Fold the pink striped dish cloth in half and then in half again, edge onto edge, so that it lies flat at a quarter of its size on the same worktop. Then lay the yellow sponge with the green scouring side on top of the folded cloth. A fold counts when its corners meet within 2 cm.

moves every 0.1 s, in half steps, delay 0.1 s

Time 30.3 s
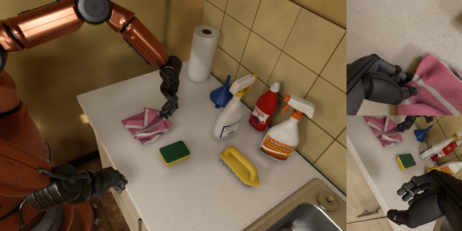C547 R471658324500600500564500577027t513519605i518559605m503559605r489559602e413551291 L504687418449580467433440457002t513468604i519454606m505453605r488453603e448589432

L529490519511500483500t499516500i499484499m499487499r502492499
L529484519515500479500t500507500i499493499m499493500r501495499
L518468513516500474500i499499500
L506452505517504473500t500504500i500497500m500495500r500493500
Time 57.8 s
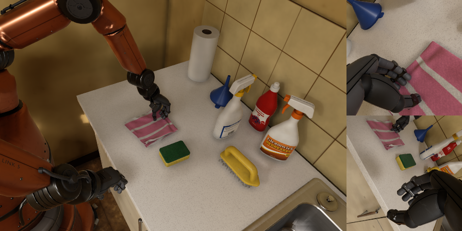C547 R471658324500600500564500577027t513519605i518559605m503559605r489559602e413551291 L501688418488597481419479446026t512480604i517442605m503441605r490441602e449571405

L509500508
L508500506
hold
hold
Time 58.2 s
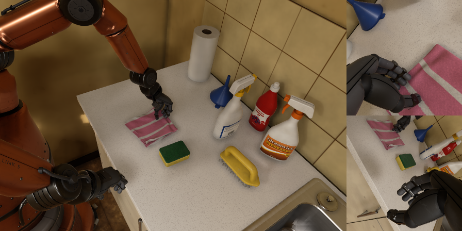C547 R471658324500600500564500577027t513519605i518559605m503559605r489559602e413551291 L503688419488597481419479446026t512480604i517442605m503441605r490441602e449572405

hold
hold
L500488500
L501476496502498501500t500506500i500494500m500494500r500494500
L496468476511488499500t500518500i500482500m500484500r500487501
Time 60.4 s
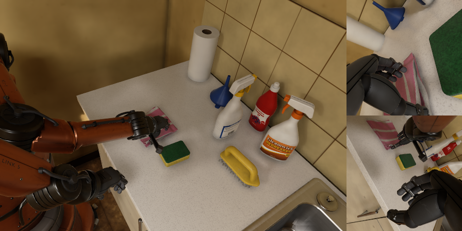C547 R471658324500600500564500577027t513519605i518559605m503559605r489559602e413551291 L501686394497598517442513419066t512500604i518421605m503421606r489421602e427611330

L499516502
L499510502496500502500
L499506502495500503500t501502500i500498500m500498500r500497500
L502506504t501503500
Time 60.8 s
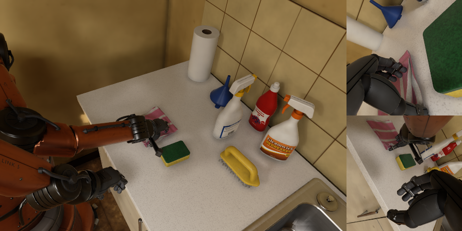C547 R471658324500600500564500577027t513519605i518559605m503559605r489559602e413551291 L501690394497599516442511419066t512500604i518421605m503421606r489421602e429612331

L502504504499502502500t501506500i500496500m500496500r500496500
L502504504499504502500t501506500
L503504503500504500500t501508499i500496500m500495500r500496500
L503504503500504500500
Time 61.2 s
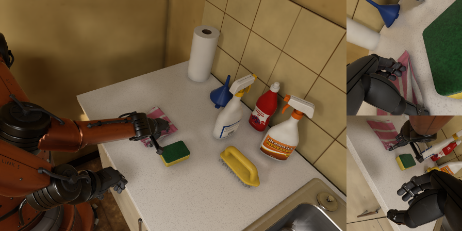C547 R471658324500600500564500577027t513519605i518559605m503559605r489559602e413551291 L502690395496599515441509420076t512506605i518416605m503417606r489416602e430611333

L503504503500504500500
hold
L500502500t501499500r500503500
Lt501487503i500506502m500503500r500504500
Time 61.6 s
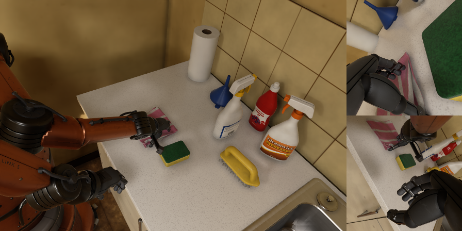C547 R471658324500600500564500577027t513519605i518559605m503559605r489559602e413551291 L503690396496599515439509421080t512510603i518414605m503414606r489414602e431610334

Lt501473504i500514503m500508500r500505500
L500502500t501477504i500511502r500504500
Lt502486502i500505500m500504500r500503500
Lt502498500i500499499r500502500
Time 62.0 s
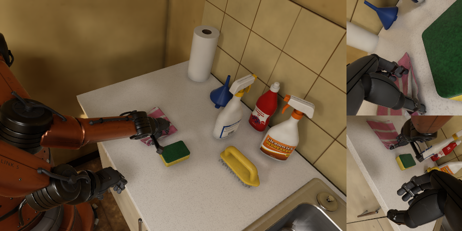C547 R471658324500600500564500577027t513519605i518559605m503559605r489559602e413551291 L503690395496599515439509421055t510492607i517428608m503421606r489420602e431609333

Lt502504500i500494499m500498500
L500506503500502500500t502506499i500492498r500501500
L499508502496502502500t502507499i500492498m500497500r500501500
L499508502495500503500t502507499i500493498
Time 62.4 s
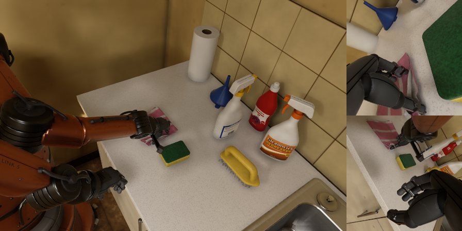C547 R471658324500600500564500577027t513519605i518559605m503559605r489559602e413551291 L503690396495599513438507422060t510495606i517424608m503419606r490421602e432608335

Lt502508499i500494498
L498506499i500494498
L500506497500502500500t502506499i500493498m500497500r500496500
L501506498500504500500t502508498i501490497m500493499r500491500
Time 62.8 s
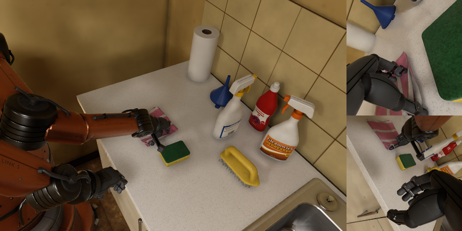C547 R471658324500600500564500577027t513519605i518559605m503559605r489559602e413551291 L503690396494599512438506422070t510502605i517421607m503418606r489421602e433607335

L502506501500504500500t502509498i501490497m500493499r500492500
L502504501t503508498i501490497r500494500
L500504500500502500500t503507498i501491497r500496500
Li501492497
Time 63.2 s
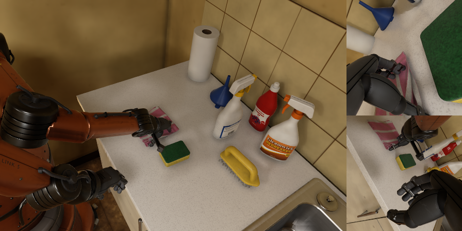C547 R471658324500600500564500577027t513519605i518559605m503559605r489559602e413551291 L504691396494599512436506423080t512510603i518412605m503411605r489411602e434606336

hold
Li500496498
L500496500
L503486497i500497499
L504472495t501500500i500499500
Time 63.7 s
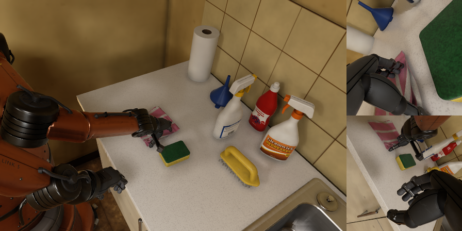C547 R471658324500600500564500577027t513519605i518559605m503559605r489559602e413551291 L504690396494599512436505423080t513513603i518410604m503411605r489410602e434605336

L503458497t500498500i500501500
L489452504500504497500t499488502i500513502m500512500r500511500
L462456518501512493500t499482502i500516502m500513501r500512500
L440468531502518488500t499483501i500515501m500513500r500511500
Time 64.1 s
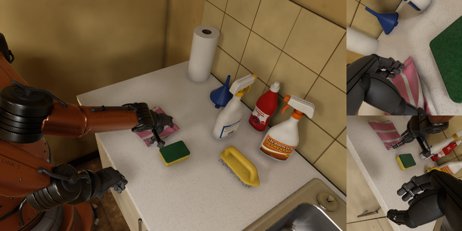C547 R471658324500600500564500577027t513519605i518559605m503559605r489559602e413551291 L502682396496599512434507425076t513506604i518417605m503417605r489416602e432594337

L430482538502518488500t500487500i500512500m500512500r500511500
L430494538502518488500t500490500i500510500m500511500r500512500e536380626
L431500536502522486500i500503500m500502500r500508500e534422622
L431504533500522484500i500503500m500504500r500504500e531462601
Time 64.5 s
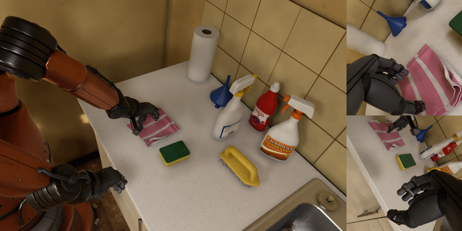C547 R471658324500600500564500577027t513519605i518559605m503559605r489559602e413551291 L488679404507599513425514435045t513489604i518432605m503432605r489431602e439568360

L446510525500518487500t500494499i500505499r500502500e528494567
L465514517499512492500t501483497i500511499m500507499r500502500e525512539
L481510510t500495500i500503500m500502500
Lt500505501i500497501
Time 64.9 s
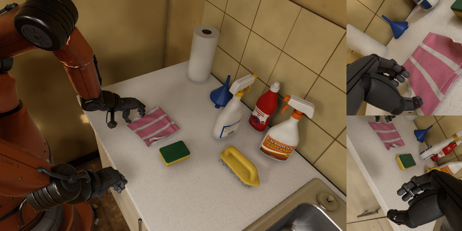C547 R471658324500600500564500577027t513519605i518559605m503559605r489559602e413551291 L478680409516598512420520444033t513482604i518438605m503435605r489433602e443568370

L500500500500500500500
Li500497500
L506500505497500503500t500496500i500506500m500505500r500505500
L526498519490498512500i500506500
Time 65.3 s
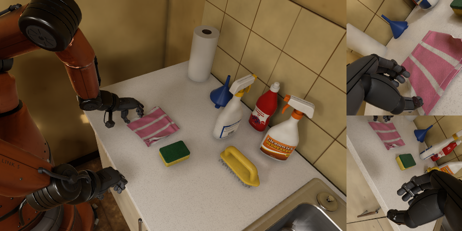C547 R471658324500600500564500577027t513519605i518559605m503559605r489559602e413551291 L477681409516598511419520444038t513486605i518435606m503435605r490434602e444568371

L547498537481496523500m500505500r500505500
L564500551477494528500t500492498i500504499m500502499r500503500
L571504556477496528500t500499500i500501500m500501500
L557512544479496529500
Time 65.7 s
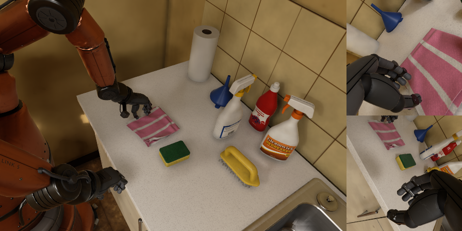C547 R471658324500600500564500577027t513519605i518559605m503559605r489559602e413551291 L486681415502600500419502441026t513479604i518441605m503441605r490440602e444564384

L537518531480496527500i500499500
L517520517487498515500
L505518507
L500516500
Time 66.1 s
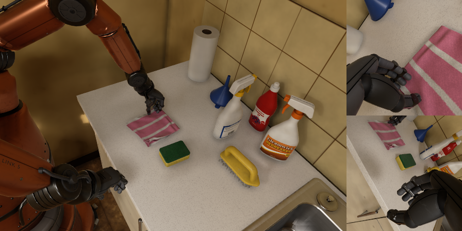C547 R471658324500600500564500577027t513519605i518559605m503559605r489559602e413551291 L495685423484598486423479440026t513480605i518442605m503441605r490440602e448569398

L500512500
L502508501
L502504501
L503500503500502500500
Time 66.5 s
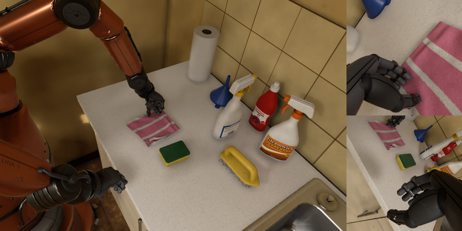C547 R471658324500600500564500577027t513519605i518559605m503559605r489559602e413551291 L495688423485598486422479440026t513480605i518441605m503441605r490440602e449570398

L506500505
L508500506500504500500
L508498506500504500500
L508498506500504500500
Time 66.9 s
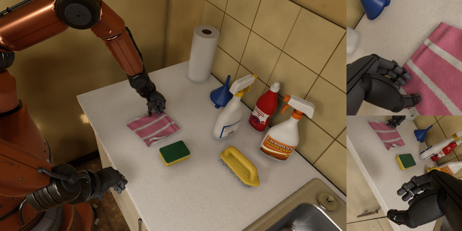C547 R471658324500600500564500577027t513519605i518559605m503559605r489559602e413551291 L496688424484598486421479442026t513480605i518441605m503441605r490440602e449571399

L506500505500506500500
L506500505
L505500504500504500500
hold
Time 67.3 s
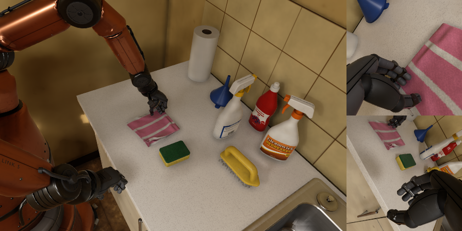C547 R471658324500600500564500577027t513519605i518559605m503559605r489559602e413551291 L498688425484598487420479444026t513480605i518441605m503441605r490440602e450571401

L502500501
hold
hold
L495492496500496500500
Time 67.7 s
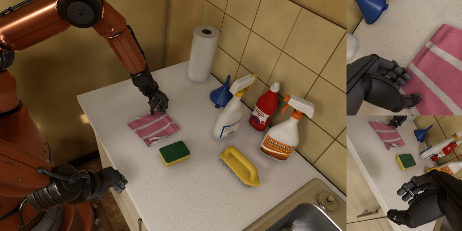C547 R471658324500600500564500577027t513519605i518559605m503559605r489559602e413551291 L498688425483598487419479446026t513480605i518441605m503441605r490440602e450572402

L491484492500494500500
L489488491500494500500
L488498493500494500500
L492506494
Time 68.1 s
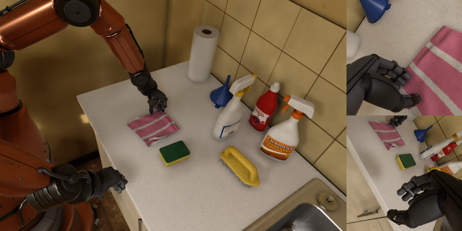C547 R471658324500600500564500577027t513519605i518559605m503559605r489559602e413551291 L497686424484598487421479443026t513480605i518441605m503441605r490440602e449570400

L497512497
L500512500
L502506501
L502502501
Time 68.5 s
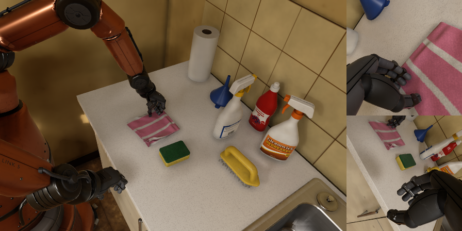C547 R471658324500600500564500577027t513519605i518559605m503559605r489559602e413551291 L496688423484598486422479442026t513480605i518441605m503441605r490440602e450571399

L503502503500502500500
L506502505500504500500
L505500507500504500500
L505500507500504500500
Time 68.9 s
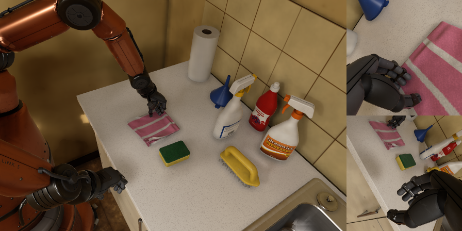C547 R471658324500600500564500577027t513519605i518559605m503559605r489559602e413551291 L497689424484598487421479443026t513480605i518442605m503441605r490440602e450572400

L506500505500504500500
L506500502
hold
hold
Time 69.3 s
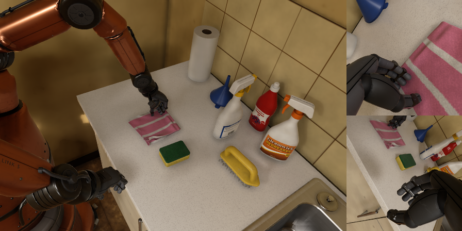C547 R471658324500600500564500577027t513519605i518559605m503559605r489559602e413551291 L498689425484598487419479445026t513480605i518442605m503441605r490440602e450572401

hold
L498484499
L498472499500498500500t500506500i500494500m500494500r500495500
L498470499500488500500
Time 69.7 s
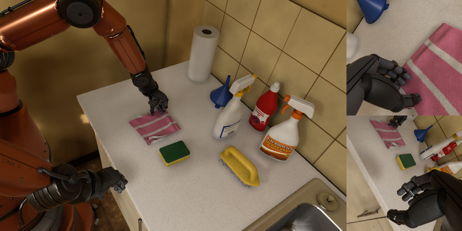C547 R471658324500600500564500577027t513519605i518559605m503559605r489559602e413551291 L498687425484598487419479444026t513480605i518441605m503441605r490440602e450571401

L495476496504474501500i500495500
L492478488506460502500t500507500i500493500m500494500r500493500
L488474480507450504500t500505500i500495500r500495500
L485474474509446502500t500510500i500491500m500491500r500490500
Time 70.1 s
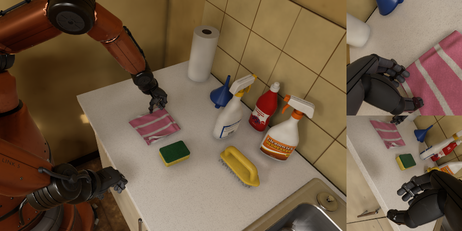C547 R471658324500600500564500577027t513519605i518559605m503559605r489559602e413551291 L496681423486598486439480424044t513489605i518432605m503432605r489432602e448570383

L483478470509444502500t500505500i500496500m500496500r500496500
L482482469509444502500t500511500i500490500m500490500r500490500
L480486468509446502500t500505500i500495500m500495500r500495500
L480490468510446503500t500512500i500491501m500488500r500489499
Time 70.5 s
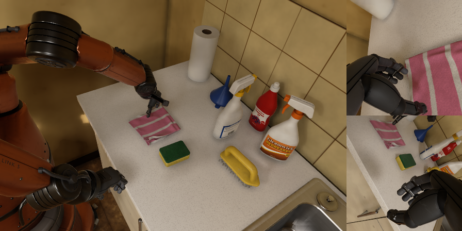C547 R471658324500600500564500577027t513519605i518559605m503559605r489559602e413551291 L493677416491599487476485404063t512498605i518423605m503423605r489422603e444579359

L478492466510444503500t500506500i500494500m500494500r500494499
L481496466507444504500t500510498i500491499m500489500r500492500
L481498466507446504500i500494498r500494500
L480500468507446504500r500495500
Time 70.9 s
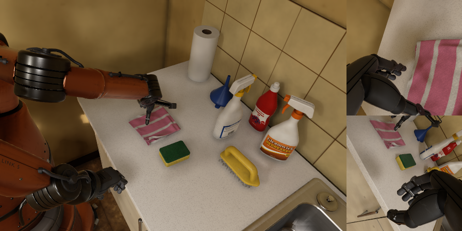C547 R471658324500600500564500577027t513519605i518559605m503559605r489559602e413551291 L489676409493599490517492402080t512509604i518415605m503412606r489413602e441590348

L480502468509444502500r500497500
L479506469509446502500
L479510472507448504500
L484512479506456502500
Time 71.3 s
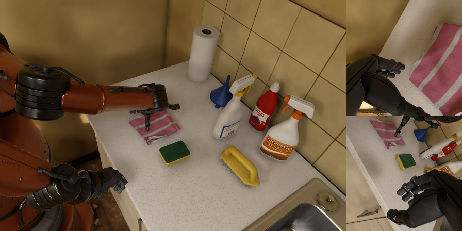C547 R471658324500600500564500577027t513519605i518559605m503559605r489559602e413551291 L484677402495600494555498417080t512510603i518413605m503410606r489410602e441597345

L490512487504466501500
L495506493502482501500
L497502497
hold
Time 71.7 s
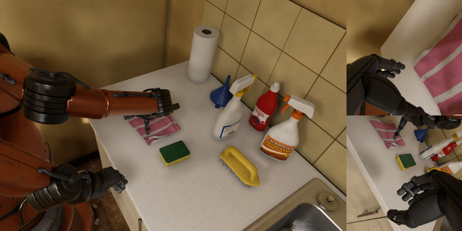C547 R471658324500600500564500577027t513519605i518559605m503559605r489559602e413551291 L483679400495600496568500426080t512511603i518413605m503410606r489410602e442599346

hold
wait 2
Lt500503499i500494498m500498499
Lt500510495i500487493m500492495r500495498
Lt499516491i500483490m500485491r500489494
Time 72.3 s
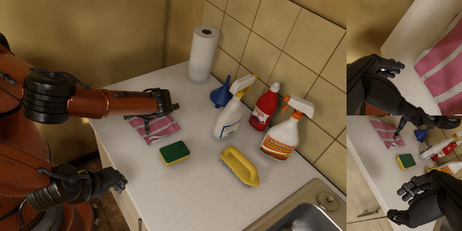C547 R471658324500600500564500577027t513519605i518559605m503559605r489559602e413551291 L483679400495600495568500426080t512514602i518408603m503408604r489409602e442599346

Lt500516488i500484489m500484489r500483488
Lt499512490i500487489m500490492
Lt501506494i500491492m500492494
Li500494493m500496496r500494495
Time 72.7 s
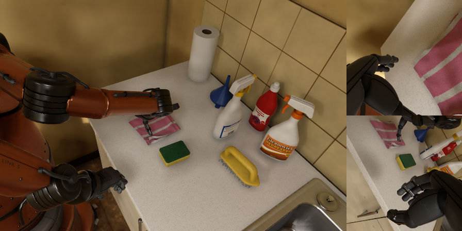C547 R471658324500600500564500577027t513519605i518559605m503559605r489559602e413551291 L483679400495600495567500426080t512531590i518392592m503392593r489393591e442599346

Lt501501499i500498497
L500502500501500498500t500497503i500506504m500506504r500504503
L500508497505502497500t500496504i500506505m500505504r500505504
L502516494509504495500t500492507i500505504m500504504r500505504
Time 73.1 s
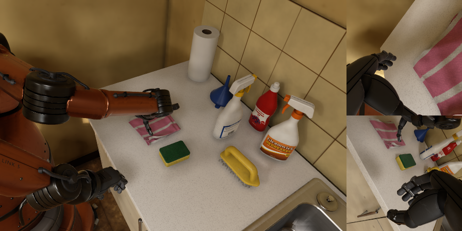C547 R471658324500600500564500577027t513519605i518559605m503559605r489559602e413551291 L483680400496600497567501426080t513529592i518394593m503394594r489393591e442600345

L502520494t500497502i500505504m500504504r500504504
L503518497i500505504m500505504r500504504
L500510500t500499500i500504503r500504503
Lt500497501
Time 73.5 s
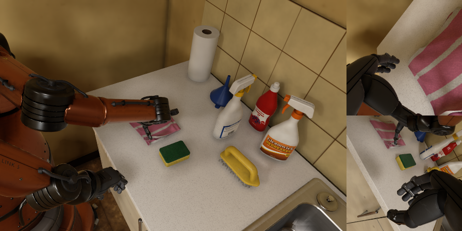C547 R471658324500600500564500577027t513519605i518559605m503559605r489559602e413551291 L484683399497600500566502425080t513525594i518399597m503398598r489397595e441603344

Lt500497502r500501500
Lt500499501i500502501m500501500
L500502500t500499501m500502501r500502501
L500514500t500498501i500502501
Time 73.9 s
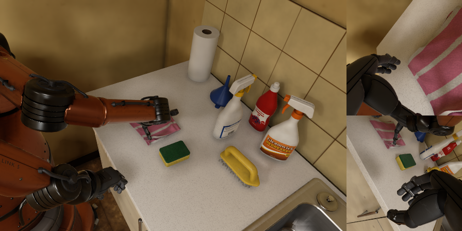C547 R471658324500600500564500577027t513519605i518559605m503559605r489559602e413551291 L483683399497600500566502425080t513522596i518401598m503400599r489399596e441603344

L500524500t500497502m501500500
L499528502t500492504i500506503m500503501
L498526506500498500500t500500501i500501500m500500501
L498522506502498501500t500498501i500501501m500501501r500506504
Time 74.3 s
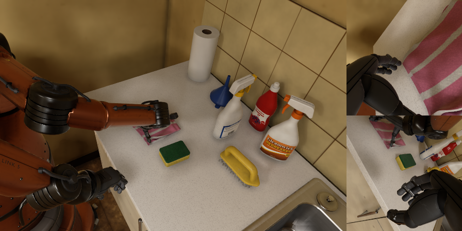C547 R471658324500600500564500577027t513519605i518559605m503559605r489559602e413551291 L483688399497600500566502425080t513518599i517404600m503402600r489401597e442606345

L499518504t500502499i500497499m500499500r500500501
L499514502r500499500
L500510500
L500508500r500499499
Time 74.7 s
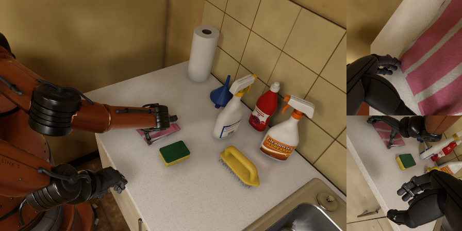C547 R471658324500600500564500577027t513519605i518559605m503559605r489559602e413551291 L483692400497600501567502426080t512519598i518402599m503401600r489401598e443608346

Lt501500500
hold
hold
L502508501502502501500
L503510503502504501500t502502499i500498498m500498499r500498499
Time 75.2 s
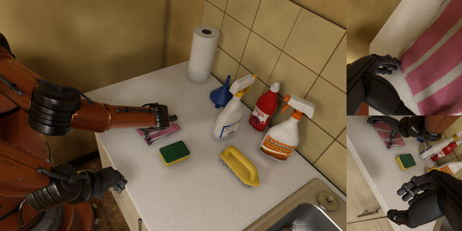C547 R471658324500600500564500577027t513519605i518559605m503559605r489559602e413551291 L483692400498600500567502426080t512519598i517402599m503401600r489401597e443608346

L502510504502504501500
L502510504502506501500t503504498i501496497m500497498r500497498
L500510503502506501500t503503497i501496497r500498498
L500508503503506503500t503505496i501495497m500497498r500497497
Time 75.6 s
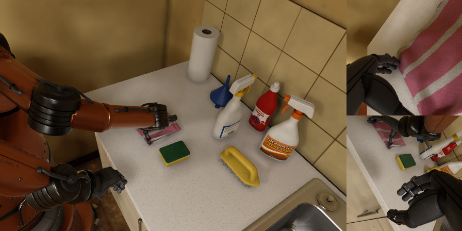C547 R471658324500600500564500577027t513519605i518559605m503559605r489559602e413551291 L484692401499600500564500423080t512522597i518399597m503399599r489399596e443608346

L500508503502504504500t503504496i500496497m500498498
Lt502504496i500498499
Li500501500
Lt499497502i500503501m500502501r500505504
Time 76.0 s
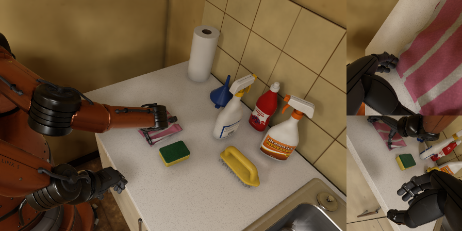C547 R471658324500600500564500577027t513519605i518559605m503559605r489559602e413551291 L484693402498600500562501421080t514528592i518395594m503397597r489396593e443609346

Lt499489507i499507503m500505502
Lt499480511i499511505m500508503
Lt500478511i499511505m500508502
hold
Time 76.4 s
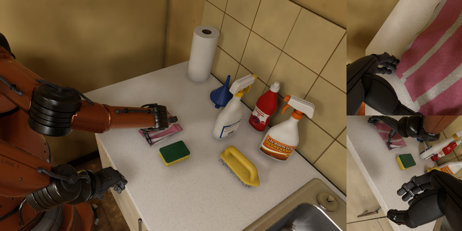C547 R471658324500600500564500577027t513519605i518559605m503559605r489559602e413551291 L484693401498600500562501421080t513524595i517402597m503401598r489401597e443608346

L496508502i500504502m500503501r500502501
Lr500503502
Lt500490504i500500501m500500501r500502501
Lt499498501i500492497m500493498r500495497
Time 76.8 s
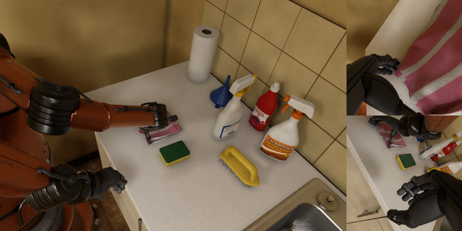C547 R471658324500600500564500577027t513519605i518559605m503559605r489559602e413551291 L484692401499600499562500421080t513517599i517409601m503407600r489403599e443607346

Lt499509494i501484492m500486493r500490493
Lt499512490i501483489m500487492r500487490
Lt499512489m500489493
L498506499t500508490i500495496r500494495
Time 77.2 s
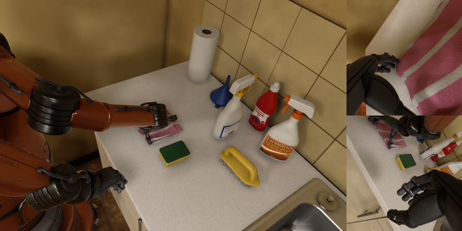C547 R471658324500600500564500577027t513519605i518559605m503559605r489559602e413551291 L484693402498600499562500421080t512528593i518393592m503393593r489393591e443608346

Lt500504494m500497498
Lt501501499r500499499
Lt501500501
L500496500
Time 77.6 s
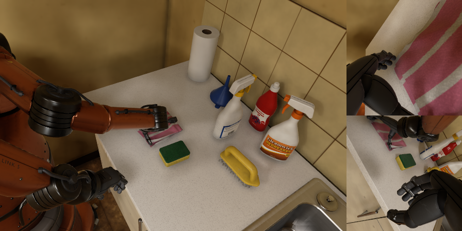C547 R471658324500600500564500577027t513519605i518559605m503559605r489559602e413551291 L484693401497600500562502421080t512531588i518390590m503389591r489389588e443609346

L500492500
L497484497
L494472495e489484488
L492462494e487482484
